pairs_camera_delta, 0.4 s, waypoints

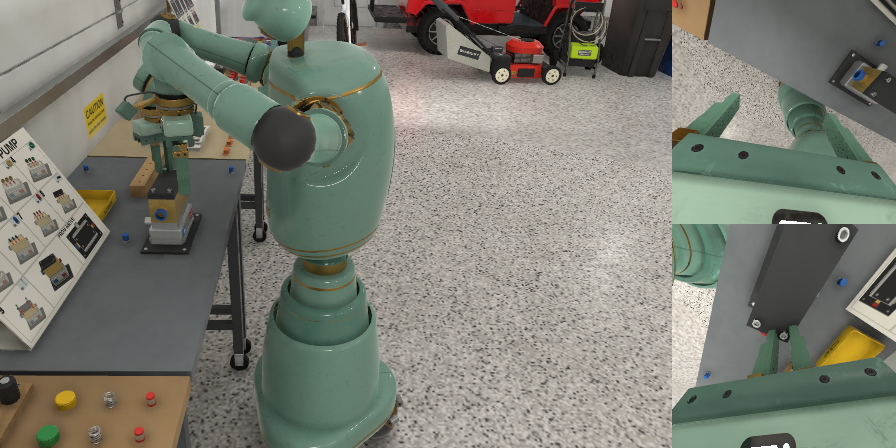R -413 -138 1366, -4 87 49, -74 30 -60, 16. L -286 -93 1057, -4 87 49, -30 -48 83, 110. Base. Camera 1567, 4 -87 -49

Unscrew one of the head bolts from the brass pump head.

R: position x=+1 y=+0 z=+0 rotation rx=-1.3 ry=+24.4 rz=+14.1 | L: position x=+0 y=+0 z=+0 | base forward=+0 left=+0 turn_left=+0.0
